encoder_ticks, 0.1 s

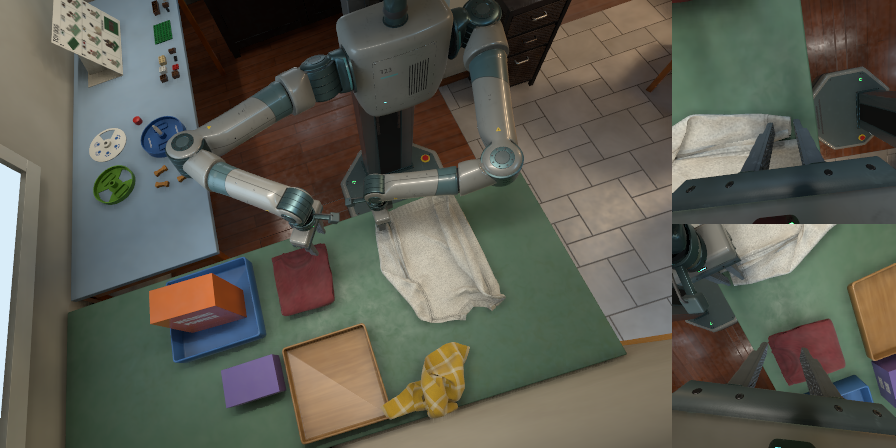R joints 114 71 -110 122 98 -88 -8, 477 -402 211, 0 0 -100, 84 -54 0, 60. L joints 81 -10 -102 98 79 -81 17, 405 -189 24, 0 0 -100, -100 4 0, 36. Torso joints 684. Base. Camera 898 -292 1244, -40 -4 -91, 27 95 -16
3345,2855,797,3436,3159,1043,1958,60,2966,1938,884,3159,2949,1129,2240,36,684,0,0,2048

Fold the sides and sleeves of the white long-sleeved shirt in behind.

3345,2855,797,3436,3159,1043,1958,60,2965,1938,883,3159,2949,1129,2240,36,684,0,0,2048
